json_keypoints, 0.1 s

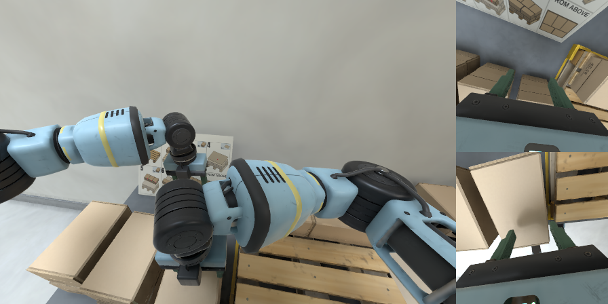R 324 66 214, 1 -1 -100, 1 -100 1, 70. L 546 132 213, 1 -3 -100, -1 -100 3, 70. Base. Camera 204 4 616, 80 3 -60, 4 -100 0
{"right": {"points": [322.9, 67.4, 333.6, 323.7, 111.4, 213.3, 324.6, 21.4, 214.0]}, "left": {"points": [545.3, 136.1, 332.5, 546.1, 87.3, 214.0, 546.9, 177.3, 211.1]}, "base": [0.0, 0.0, 0.000]}

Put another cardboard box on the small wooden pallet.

{"right": {"points": [312.7, 94.6, 331.6, 307.7, 139.4, 211.7, 320.3, 50.3, 211.6]}, "left": {"points": [539.8, 141.3, 330.6, 546.5, 96.1, 210.8, 535.7, 185.4, 210.3]}}
